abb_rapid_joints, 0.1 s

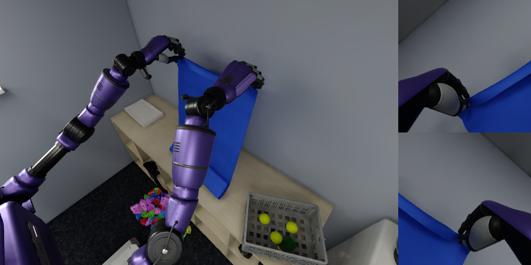R joints 110 10 -54 41 29 -48 32, 1196 -229 1610, 76 0 -65, 65 0 76, 3, tips 27 71 218, 38 100 221, 7 101 219, -22 92 213, -48 95 191. L joints 106 8 -40 42 21 -50 24, 1197 251 1609, 76 0 -65, -65 0 -76, 1, tips 27 -83 215, 37 -112 219, 7 -109 220, -22 -106 213, -48 -109 191. Torso joints 430. Camera 517 -648 2116, 45 52 -72, 70 -71 -8
T_ROB_R: MoveAbsJ [110.1,9.9,-54.5,41.0,28.9,-48.4,31.9], vmax, fine, tool0;
T_ROB_R: g_MoveTo 3.2;
T_ROB_R: Set_thumb [27.1,71.2,217.6];
T_ROB_R: Set_index [38.0,99.8,221.5];
T_ROB_R: Set_middle [7.1,101.4,219.2];
T_ROB_R: Set_ring [-21.8,91.9,212.7];
T_ROB_R: Set_little [-47.7,95.5,190.6];
T_ROB_L: MoveAbsJ [106.2,8.3,-40.3,41.7,21.1,-50.3,24.5], vmax, fine, tool0;
T_ROB_L: g_MoveTo 0.9;
T_ROB_L: Set_thumb [26.9,-83.4,214.6];
T_ROB_L: Set_index [37.1,-112.4,219.4];
T_ROB_L: Set_middle [6.8,-108.6,219.9];
T_ROB_L: Set_ring [-22.2,-105.7,212.7];
T_ROB_L: Set_little [-47.9,-109.4,191.2];
Set_torso [430.4];

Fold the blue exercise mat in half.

T_ROB_R: MoveAbsJ [108.7,10.0,-53.4,41.7,27.5,-48.4,31.9], vmax, fine, tool0;
T_ROB_R: g_MoveTo 0.2;
T_ROB_R: Set_thumb [29.2,99.2,207.0];
T_ROB_R: Set_index [35.6,77.3,213.1];
T_ROB_R: Set_middle [6.9,94.8,215.8];
T_ROB_R: Set_ring [-21.8,91.8,212.7];
T_ROB_R: Set_little [-47.7,95.4,190.6];
T_ROB_L: MoveAbsJ [104.8,8.3,-39.2,42.6,19.9,-50.2,24.5], vmax, fine, tool0;
T_ROB_L: g_MoveTo 0.6;
T_ROB_L: Set_thumb [29.6,-102.0,206.6];
T_ROB_L: Set_index [36.3,-99.7,215.6];
T_ROB_L: Set_middle [7.3,-100.6,216.6];
Set_torso [453.5];
